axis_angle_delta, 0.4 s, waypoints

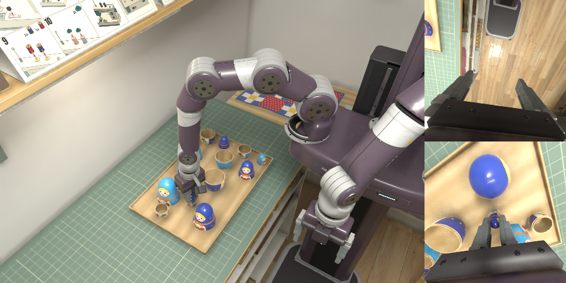R 250 -483 56, 0 0 -100, 95 -30 0, 22. L 349 -29 299, 0 0 -100, 0 100 0, 94. Base. Camera 862 0 1071, -60 -39 -69, -55 84 0

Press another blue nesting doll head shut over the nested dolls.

right position: 0.0 -0.1 -0.1; gripper: 3.5
left position: 0.0 0.0 0.0
base: 0.0 0.0 0.0
